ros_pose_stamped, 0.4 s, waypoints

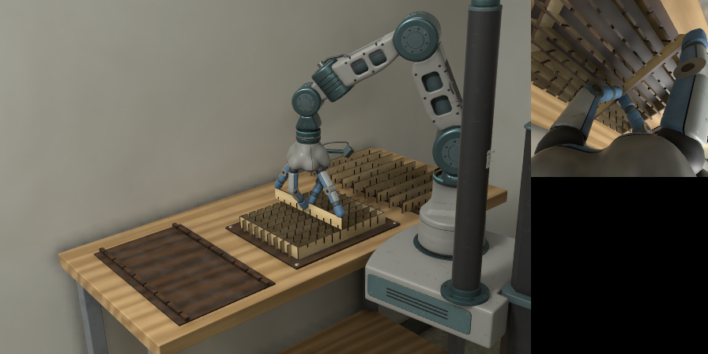R 446 14 71, 1 4 -100, 17 98 4, 0, tips 0 -6 156, 117 0 144, 0 9 157, -117 0 144. Base. Camera -581 1227 776, 64 -67 -37, -73 -68 -4
pose: {position: {x: 0.4458, y: 0.0140, z: 0.0709}, orientation: {x: 0.086, y: 0.996, z: 0.020, w: 0.002}}
gripper: {position: 0.0000}
thumb: {thumb_x: 0.0000, thumb_y: -0.0065, thumb_z: 0.1560}
index: {index_x: 0.1172, index_y: 0.0000, index_z: 0.1438}
middle: {middle_x: 0.0000, middle_y: 0.0093, middle_z: 0.1566}
ring: {ring_x: -0.1172, ring_y: 0.0000, ring_z: 0.1437}
base: {forward: 0.0000, left: 0.0000, turn_left: 0.000}

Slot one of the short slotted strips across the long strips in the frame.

pose: {position: {x: 0.4460, y: 0.0133, z: 0.0689}, orientation: {x: 0.085, y: 0.996, z: 0.019, w: 0.002}}
thumb: {thumb_x: 0.0000, thumb_y: 0.0206, thumb_z: 0.1348}
index: {index_x: 0.1107, index_y: 0.0000, index_z: 0.1484}
middle: {middle_x: 0.0000, middle_y: -0.0310, middle_z: 0.1201}
ring: {ring_x: -0.1107, ring_y: 0.0000, ring_z: 0.1484}
base: {forward: 0.0001, left: 0.0000, turn_left: 0.000}
